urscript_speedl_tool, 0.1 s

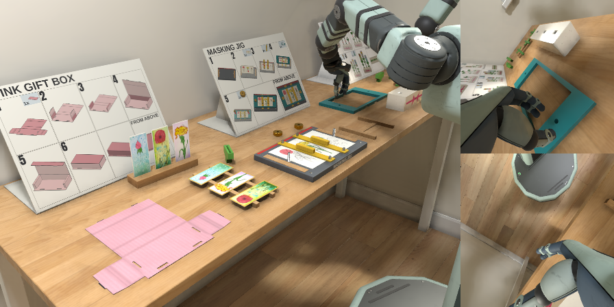R 732 410 1398, 83 38 42, -33 93 -17, 81, tips 12 -10 103, 20 89 104, 5 90 105, -8 34 55. L 410 466 1517, 0 100 0, -68 0 -73, 29, tips 12 -18 105, 20 -60 105, 5 -60 105, -8 -33 55. Base. Camera 531, 0 43 90, 100 0 0

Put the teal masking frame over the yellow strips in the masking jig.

speedl(in_tool([0.000, 0.000, 0.000, 0.00, 0.00, 0.00]), a=5) # right
rq_move(2) # right
set_thumb([0.000, 0.000, 0.000]) # right
set_index([0.000, 0.000, 0.000]) # right
set_middle([0.000, 0.000, 0.000]) # right
set_ring([0.000, 0.000, 0.000]) # right
speedl(in_tool([-0.005, -0.010, 0.039, 0.00, 0.00, 0.00]), a=5) # left
rq_move(158) # left
set_thumb([-0.001, 0.014, 0.000]) # left
set_index([0.000, -0.015, 0.000]) # left
set_middle([0.000, -0.016, 0.000]) # left
set_ring([0.000, 0.000, 0.000]) # left
set_base([0.000, 0.000, 0.00])
